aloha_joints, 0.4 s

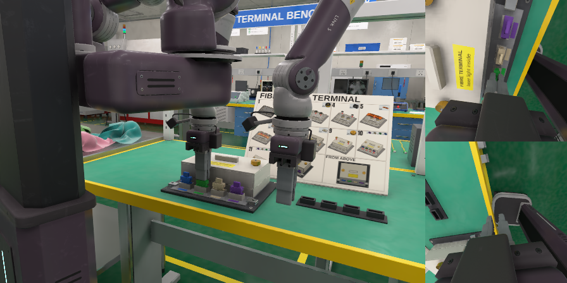R joints 33 46 30 135 -1 -30 42, 203 -280 87, 0 1 -100, -96 -26 0, 14. L joints -49 59 9 124 2 -12 -27, 240 -16 58, 0 1 -100, -96 -26 0, 5. Torso joints 803. Base. Camera -290 -544 308, 72 67 -21, 68 -73 2
[-0.853, 1.031, 0.162, 2.161, 0.026, -0.204, -0.477, 0.05, 0.574, 0.796, 0.527, 2.348, -0.012, -0.527, 0.739, 0.15, 0.803, 0.000, 0.000, 0.000]

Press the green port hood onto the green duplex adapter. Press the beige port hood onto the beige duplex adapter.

[-0.848, 1.032, 0.165, 2.160, -0.008, -0.211, -0.448, 0.21, 0.573, 0.796, 0.527, 2.348, -0.012, -0.528, 0.739, 0.15, 0.803, 0.000, 0.000, 0.000]
